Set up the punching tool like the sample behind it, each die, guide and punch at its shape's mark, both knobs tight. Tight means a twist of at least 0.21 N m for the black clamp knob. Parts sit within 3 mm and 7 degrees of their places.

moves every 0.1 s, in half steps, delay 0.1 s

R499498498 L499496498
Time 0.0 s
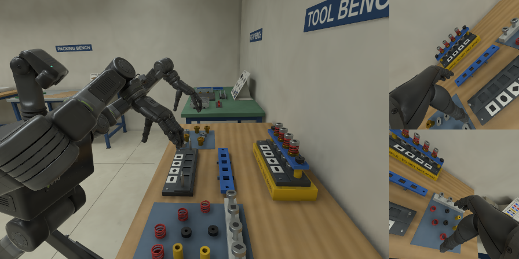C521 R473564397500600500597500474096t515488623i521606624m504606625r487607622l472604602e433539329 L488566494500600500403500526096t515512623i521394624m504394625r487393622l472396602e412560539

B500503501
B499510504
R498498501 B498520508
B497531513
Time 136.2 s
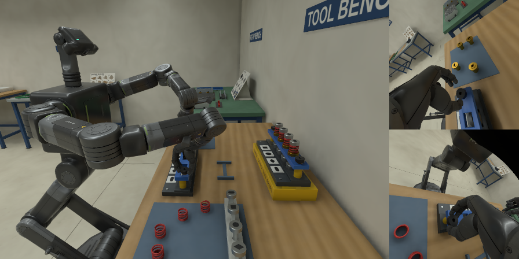C521 R487600416499600503413498549024t515528624i524566625m506567625r490542556l478542551e442553377 L491597504500600500517500401041t515481624i524425625m506425625r490460566l479461560e459531545

R482502535500454500500e519466536
R485508526500472500500e513482524
R492504515500488500500
hold
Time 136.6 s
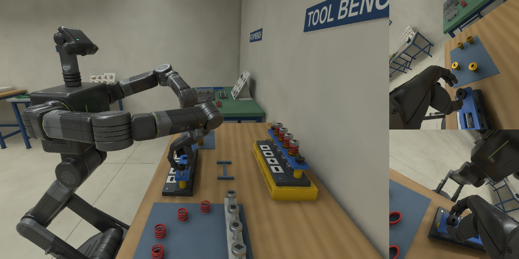C521 R485601422498600503402498522024t515528624i524566625m506567625r490542556l478542551e445548382 L491597504500600500517500401041t515481624i524425625m506425625r490460566l479461560e459531545

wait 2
R498498500
hold
R498500502 L496498503
hold
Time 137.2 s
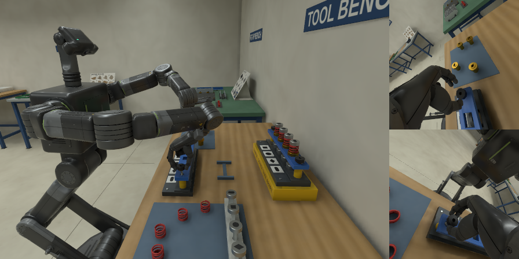C521 R485601423498600502402498521024t515528624i524566625m506567625r490542556l478542551e445548382 L491597504500600500517500401041t515481624i524425625m506425625r490460566l479461560e459531545

hold
hold
R496500503
R496504503
R496506501
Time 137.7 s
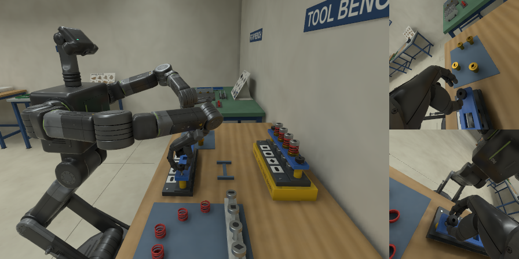C521 R484602423498600502402498521024t515528624i524566625m506567625r490542556l478542551e445548382 L491597504500600500517500401041t515481624i524425625m506425625r490460566l479461560e459531545

R498506500
R498506500
R498508500
R498508500t502516496i498490498r500501499
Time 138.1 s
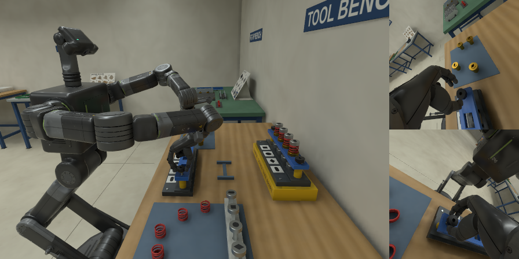C521 R485604423498600502402498521023t515528624i524566625m506567625r490542556l478542551e445549382 L491597504500600500517500401041t515481624i524425625m506425625r490460566l479461560e459531545

R498508500
R496506503
R496502503
hold
hold
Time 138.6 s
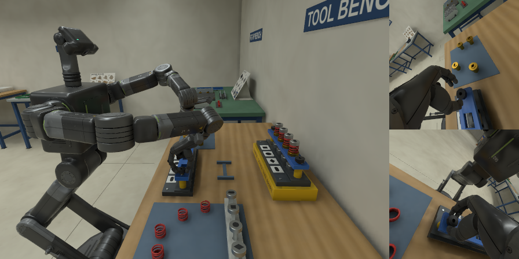C521 R485605423499600502402498521023t515527624i524565625m506566625r490543555l478542551e445550382 L491597504500600500517500401041t515481624i524425625m506425625r490460566l479461560e459531545

Rt503524492i498489496m500492497 L498506500
Rt503525491i498488496m500491497 L496516501e501500494
Rt503526491 L496524501e500490486
L498526500e500486482
